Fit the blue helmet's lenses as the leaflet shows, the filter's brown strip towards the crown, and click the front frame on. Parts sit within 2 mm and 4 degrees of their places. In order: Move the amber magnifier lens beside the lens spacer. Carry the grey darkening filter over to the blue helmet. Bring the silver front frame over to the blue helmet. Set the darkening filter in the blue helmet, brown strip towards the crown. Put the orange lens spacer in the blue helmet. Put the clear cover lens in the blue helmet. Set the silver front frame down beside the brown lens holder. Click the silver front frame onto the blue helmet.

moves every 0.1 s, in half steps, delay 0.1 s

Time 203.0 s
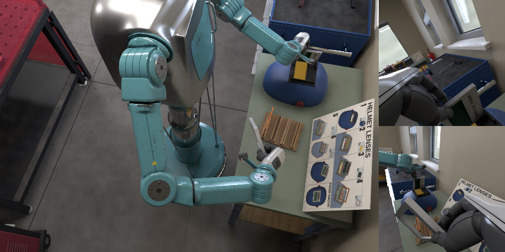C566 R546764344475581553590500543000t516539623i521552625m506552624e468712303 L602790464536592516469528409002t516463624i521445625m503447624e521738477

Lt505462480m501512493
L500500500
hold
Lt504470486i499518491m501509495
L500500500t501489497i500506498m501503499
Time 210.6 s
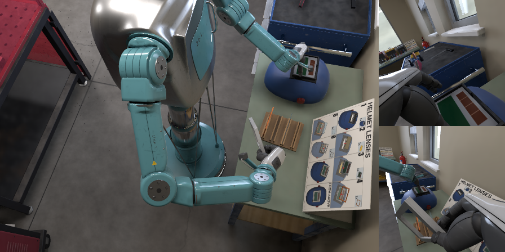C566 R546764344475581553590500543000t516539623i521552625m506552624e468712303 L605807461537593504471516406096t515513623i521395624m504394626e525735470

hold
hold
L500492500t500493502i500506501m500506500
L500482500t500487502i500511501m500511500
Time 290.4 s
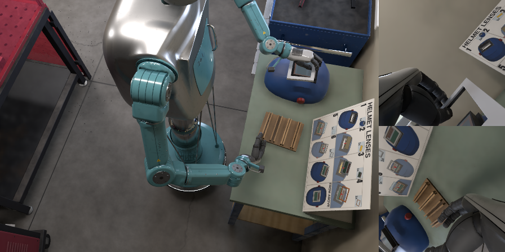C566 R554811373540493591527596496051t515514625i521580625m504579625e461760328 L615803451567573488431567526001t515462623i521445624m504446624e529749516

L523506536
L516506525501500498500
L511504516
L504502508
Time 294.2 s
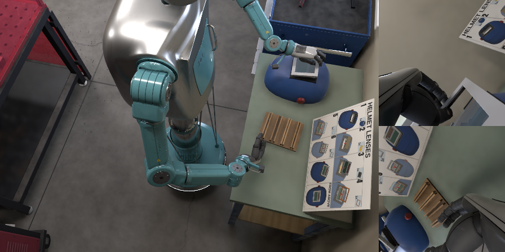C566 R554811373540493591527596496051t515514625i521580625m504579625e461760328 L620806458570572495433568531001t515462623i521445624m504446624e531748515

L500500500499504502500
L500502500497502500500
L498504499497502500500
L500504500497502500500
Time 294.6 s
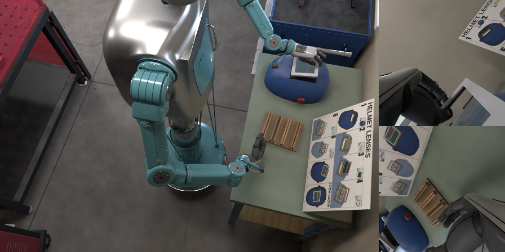C566 R554811373540493591527596496051t515514625i521580625m504579625e461760328 L620807458569572492433568531001t515462623i521445624m504446624e531748515

L502504501496500502500
L502504501496500502500
L500504500496500502500
L500504500
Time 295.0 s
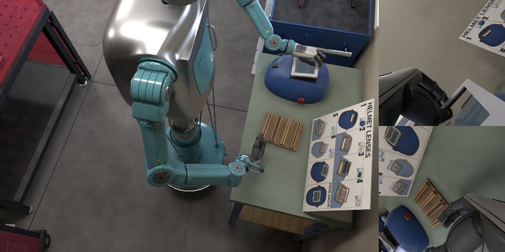C566 R554811373540493591527596496051t515514625i521580625m504579625e461760328 L620808458568573490433568530001t515462623i521445624m504446624e531748515

L500504500497502500500
hold
hold
hold
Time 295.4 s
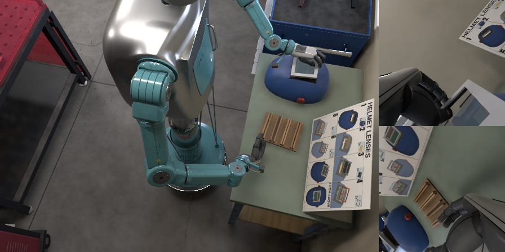C566 R554811373541493591527596496051t515514625i521580625m504579625e461760328 L620808458568573488433568530001t515462623i521445624m504446624e531748515

L500498500
L500496500503498500500
L500494500504498498500
L498492499505498496500
L500492500507498498500
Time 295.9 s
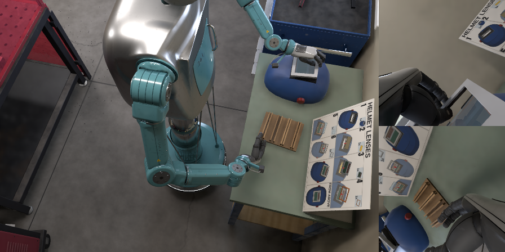C566 R554811373540493591527596496051t515514625i521580625m504579625e461760328 L620807458568572490433568530001t515462623i521445624m504446624e531748515

L501494498
L501496498501500498500
L500498500
L500500503500502500500
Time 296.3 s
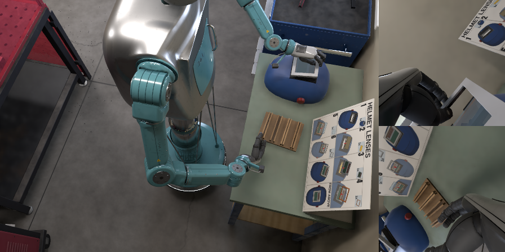C566 R554811373540493591527596496051t515514625i521580625m504579625e461760328 L620806458569572493433568532001t515462623i521445624m504447624e531748515

hold
hold
hold
L500498500
L500496500503500500500
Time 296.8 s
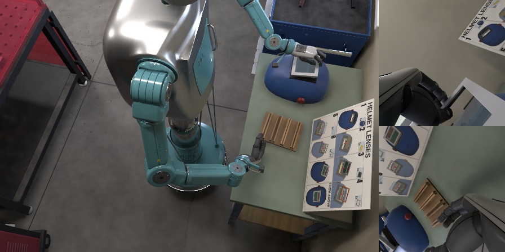C566 R554811373540493591527596496051t515514625i521580625m504579625e461760328 L620806458569572492434567532001t515462623i521445624m504447624e531748516

L500494500
hold
L500498500
hold
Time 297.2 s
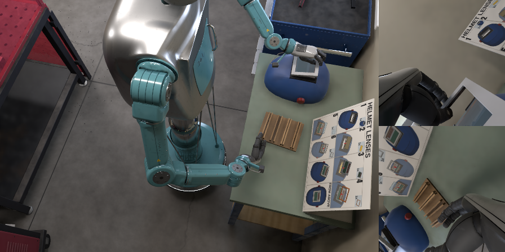C566 R554811373540493591527596496051t515514625i521580625m504579625e461760328 L620805458569572493434567533001t515462623i521445624m504447623e531748516

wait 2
L497500500497502500500i499507497
hold
L500500500499502502500
hold
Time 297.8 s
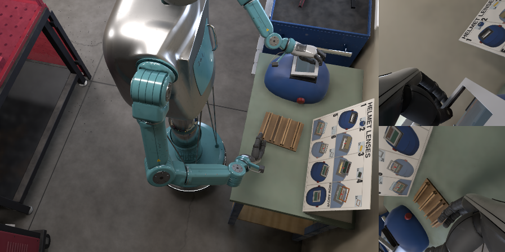C566 R554811373540493591527596496051t515514625i521580625m504579625e461760328 L620805458569572492434567533001t515462623i521446624m504447623e531747516

L500500500
hold
hold
L500502500497500500500
L500504500497502500500
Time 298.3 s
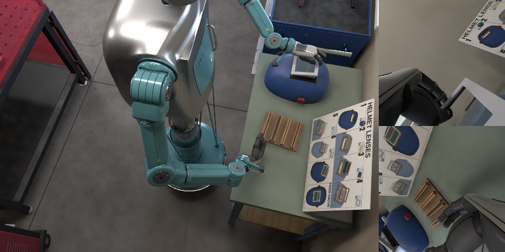C566 R554811373540493591527596496051t515514625i521580625m504579625e461760328 L620805458569572491434567533001t515462623i521446624m504447623e531747517

L500504500497502500500
L499502502497502500500
L500502500496502502500
L500502500
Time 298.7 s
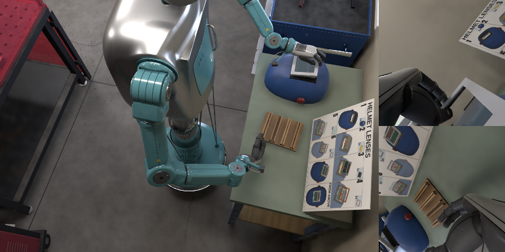C566 R554811373541493591527596496051t515514625i521580625m504579625e461760328 L620806458568572488434568532001t515462623i521446624m504447623e531747517

L500502500496500502500
L500504500
L502504501497502500500
L500504500
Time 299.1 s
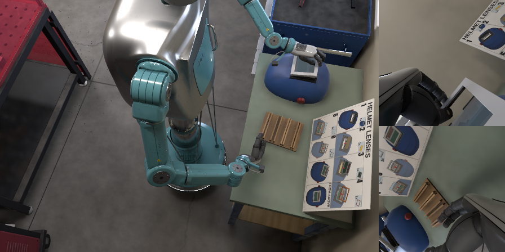C566 R554811373540493591527596496051t515514625i521580625m504579625e461760328 L620807458567573486433568531001t515462623i521446624m504447623e531747517

Le506496499
hold
hold
hold
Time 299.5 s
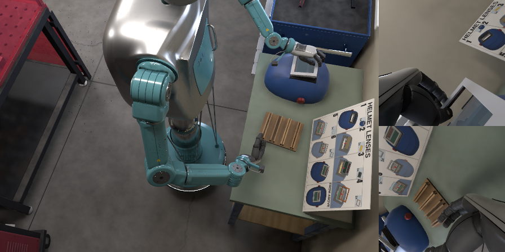C566 R554811373540493591527596496051t515514625i521580625m504579625e461760328 L620807458567572485434568531001t515462623i521446624m504447623e531747516

L502500501
L503502500500498503500
L503504500
hold
L503502500502500501500
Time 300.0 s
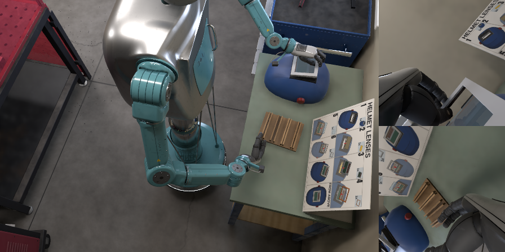C566 R554811373541493591527596496051t515514625i521580625m504579625e461760328 L620808458567573486433567531001t515462623i521446624m504447623e532747516

hold
L501502498
L500502500
hold
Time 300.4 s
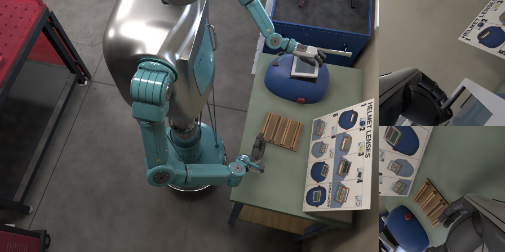C566 R554811373540493591527596496051t515514625i521580625m504579625e461760328 L620808458566574487432567531001t515462623i521446624m504447623e532747515

hold
Lt500501500i499496500m500496500
Lt500501500
Lt500499500i499496500m501496500
Lt500499500i499496500m501496500
Li500496500m500496500
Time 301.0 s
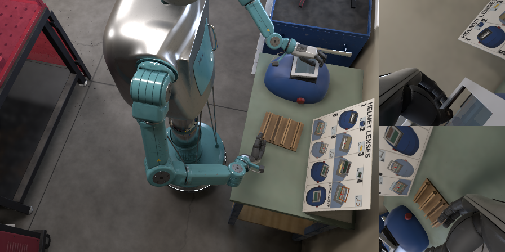C566 R554811373540493591527596496051t515514625i521580625m504579625e461760328 L620808458566574487432567531006t515463623i520442624m504443623e532747515

Li500496500m499496500
Li500496500m499496500
Li500496500m500496500
Li500496500m500496500
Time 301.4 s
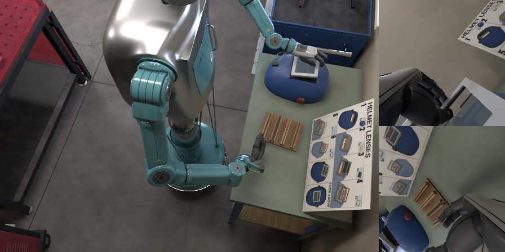C566 R554811373540493591527596496051t515514625i521580625m504579625e461760328 L620808458566574487432567531010t515463623i520437624m504438623e532747515

Li501496500m500496500
Li501496500m500495500
Li500496500m500495500
Li500496500m500495500
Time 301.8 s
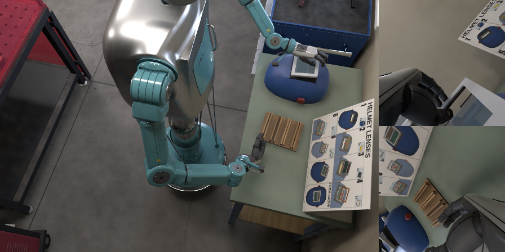C566 R554811373541493591527596496051t515514625i521580625m504579625e461760328 L620808458566574487432567531015t516463624i520432624m504433623e532747515

L500500500501498506500i500496499m500495500
L502500501501498508500i500496499m500494500
L502498501503500510500i500495500m499494500
L500498500505500514500i500493500m499495500
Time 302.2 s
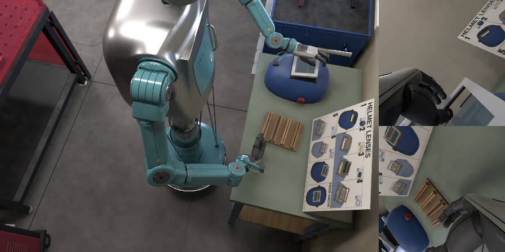C566 R554811373540493591527596496051t515514625i521580625m504579625e461760328 L620808458564576488430564531021t515463623i520427623m504426623e532747516

L501498498505500516500i500494500
L503500500504500518500
L501500498504502518500
L501498498505502519500
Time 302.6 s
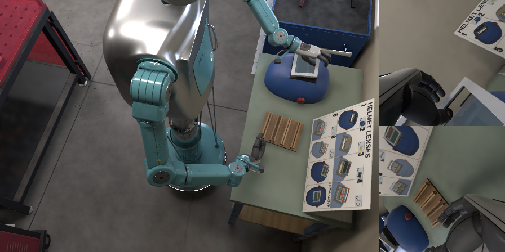C566 R554811373540493591527596496051t515514625i521580625m504579625e461760328 L620808458555583490423555533027t515463623i520420623m503422623e534744518

L502498501507500521500
L502500501506500522500
L503500500506500522500
L504500498506500522500
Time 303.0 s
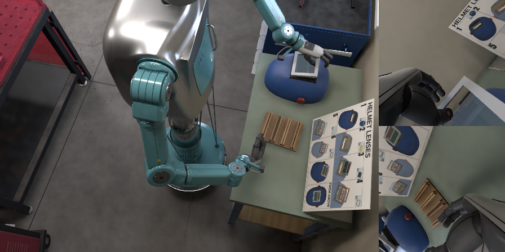C566 R554811373541493591527596496051t515514625i521580625m504579625e461760328 L620808458542590493416542535027t515463623i520420623m503421623e539738518

L503500500506500522500
L503500500504500524500
L503502500506500525500
L503502500507500523500
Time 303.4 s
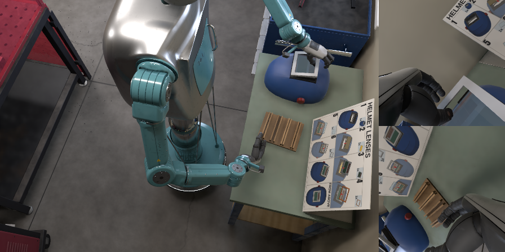C566 R554811373541493591527596496051t515514625i521580625m504579625e461760328 L620809458527596497411526537027t515463623i520420623m503421623e545732517

L501500498506500522500
L503500500506498522500
L501500498506500522500e531464473
L501500498506500522500
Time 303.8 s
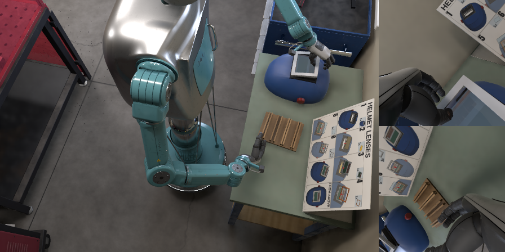C566 R554811373541493591527596496051t515514625i521580625m504579625e461760328 L620809458510599502408509537027t515463623i520420623m503421623e551725513

L503500500504500521500
L503500500505500519500
L501500498505500516500
L501500498505498516500
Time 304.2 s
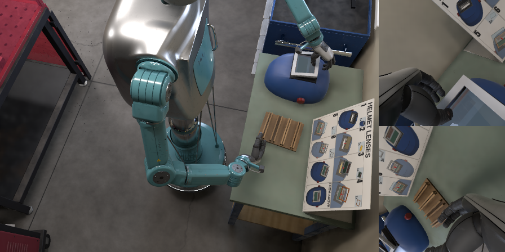C566 R554811373541493591527596496051t515514625i521580625m504579625e461760328 L620810458495600506408494538027t515463623i520420623m503421623e557719507

L501500498503498515500
L502498501503500510500
L500498500
hold
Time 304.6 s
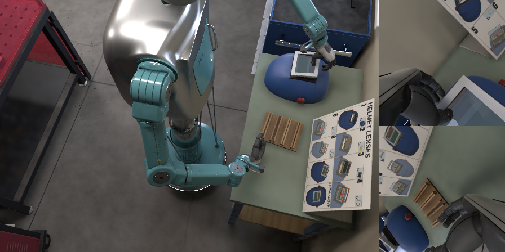C566 R554811373541493591527596496051t515514625i521580625m504579625e461760328 L620810458485599508409483537027t515463624i520420623m503421623e558718503

L501500498499500502500
hold
R500500500
hold
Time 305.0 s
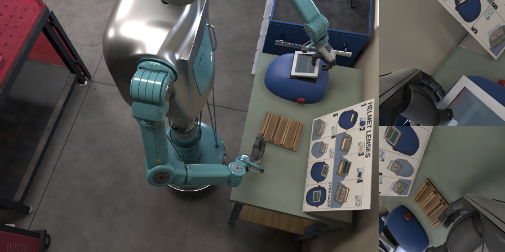C566 R554811373540493591527596496051t515514625i521580625m504579625e461760328 L620809458484598508409483537027t515463624i520420623m503421623e558718503

L502502501502500504500
L502504501502500507500
L501504498503500510500
L501504498503500510500
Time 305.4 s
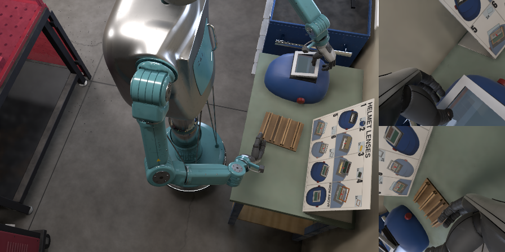C566 R554811373541493591527596496051t515514625i521580625m504579625e461760328 L620810459482598509409480537027t516463624i520420623m503421623e559718501

L500504500502500507500
L497502500502500504500
hold
L497500500
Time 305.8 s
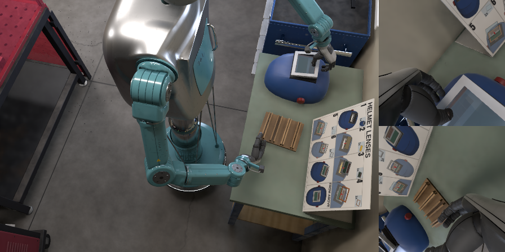C566 R554811373541493591527596496051t515514625i521580625m504579625e461760328 L619811459477597511410475537027t516463623i520420623m503421623e559719498

Li500500501m501499501
Li501501501
L497500500m501499501
Li501500501
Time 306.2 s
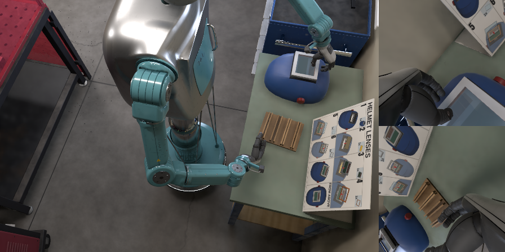C566 R554811373540493591527596496051t515514625i521580625m504579625e461760328 L619811459477597511411474537027t515462623i520420624m504421624e559719499

L496500502m500499501
hold
hold
hold
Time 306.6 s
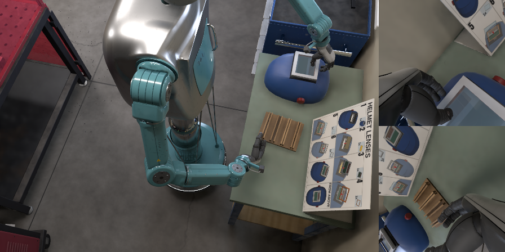C566 R554811373540493591527596496051t515514625i521580625m504579625e461760328 L618811459477597511410474536028t515462623i521420625m504419625e559719500

Lt500521501i500504500m500504500
Lt500526501i500498500m500498500
L498496499498500499500t500528500i500492500m500492500
L498494499497498498500t500523500i500485500m500486500e501488508
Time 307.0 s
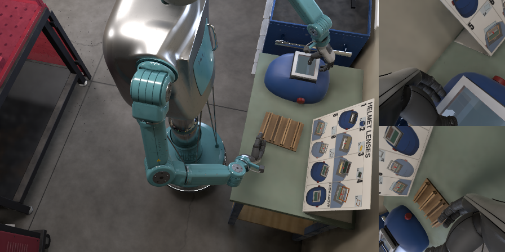C566 R554811373540493591527596496051t515514625i521580625m504579625e461760328 L618810459477597511410475537047t515482625i521420625m504420625e559719499

L499492502498498496500i500488500m500488500
L499492502498498496500
L496492502498496493500
L496492502498496493500
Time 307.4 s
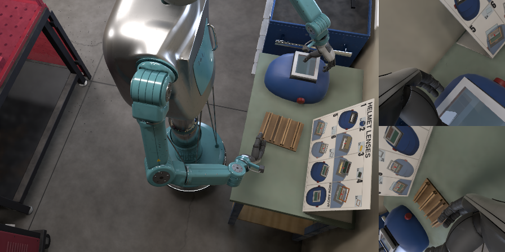C566 R554811373540493591527596496051t515514625i521580625m504579625e461760328 L618809459480598509409478535079t515500625i521406625m504406625e559717502

L495490504498496493500
L493492502496496492500
L490492503495496491500
L488494503496496492500
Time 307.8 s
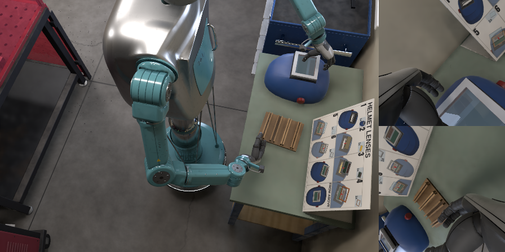C566 R554811373540493591527596496051t515514625i521580625m504579625e461760328 L617807459486599506407484533079t515500625i521406625m504406625e558715506

L486496502497494490500
L486498502497494490500
L485500503496496492500
L484502501496496492500
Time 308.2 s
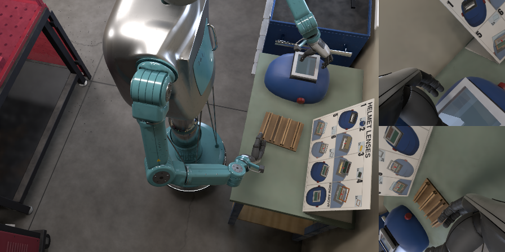C566 R554811373540493591527596496051t515514625i521580625m504579625e461760328 L614806460492600503405492530079t515500625i521406625m504406625e556715511

L484504501496496492500e491506515
L486504502498496493500
L488504503499498494500
L489504501499498494500
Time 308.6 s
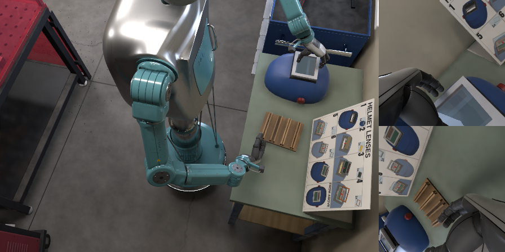C566 R554811373540493591527596496051t515514625i521580625m504579625e461760328 L611807460498600501404498527079t515500625i521406625m504406625e554717515

L492502501498498496500
L492504504498498496500
L494504501
hold
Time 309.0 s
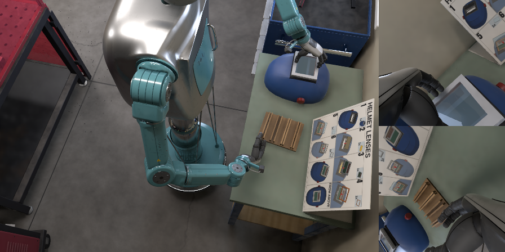C566 R554811373540493591527596496051t515514625i521580625m504579625e461760328 L610808460501600499403501526079t515500625i521406625m504406625e552719517

L498502499
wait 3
L500502500
L500506500
L500506500
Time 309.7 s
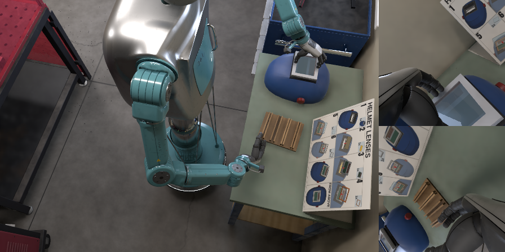C566 R554811373540493591527596496051t515514625i521580625m504579625e461760328 L609808460501600499403501526079t515500625i521406625m504406625e552719517

L499506502
L499506502
L497508500
L500508500
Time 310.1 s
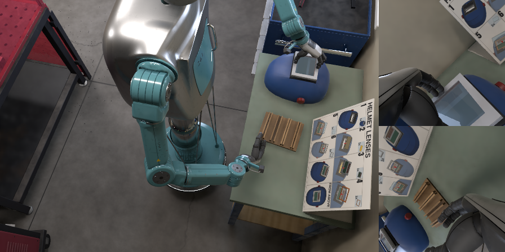C566 R554811373540493591527596496051t515514625i521580625m504579625e461760328 L609809460501600499403501526079t516500625i521406625m504406625e551720517

L500510500t499500500m501500500
L499512502m501499500
L499514502
L499516502
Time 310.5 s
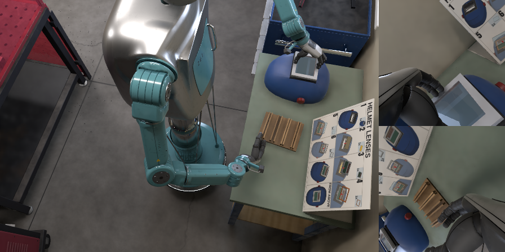C566 R554811373540493591527596496051t515514625i521580625m504579625e461760328 L610809460501600499403501526080t515502624i521406625m504407625e552720517

L498518503
Lm501497501
L496520502t500498500
Lt500497500
Lm501496501
hold
Lt500496500m501496501
Lt500496501m501495501
L498522503t500495501
L498524503500500500500
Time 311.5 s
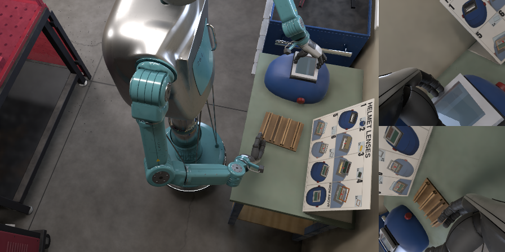C566 R553811373540493591527596496051t515514625i521580625m504579625e461760328 L610809460502600499403502525081t515502624i521406625m504407625e552720517

hold
L498526503m501494501
Lt500494501
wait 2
L498520503t501493501m501493501
L498514503
L498508503
L499504502t500494501
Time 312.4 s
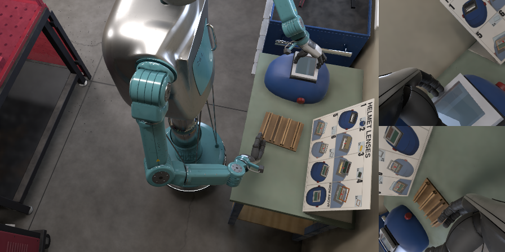C566 R553811373540493591527596496051t515514625i521580625m504579625e461760328 L609809460502600499403502525080t515501624i521406625m504406625e551720517

L502498501
L502494501m500497500
Lt500499500m499502500
Lt500504499m499505499
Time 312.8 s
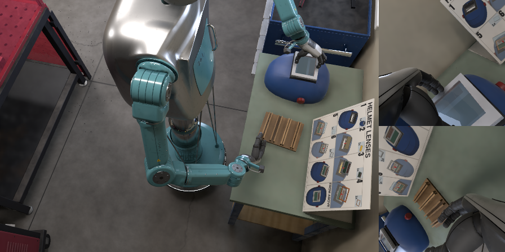C566 R554811373541493591527596496051t515514625i521580625m504579625e461760328 L609808460501600499403502525078t515496625i521406625m505400626e551720518

Lt500505499
hold
Li500499500m500501500
Lt500505500i500494499m500498500
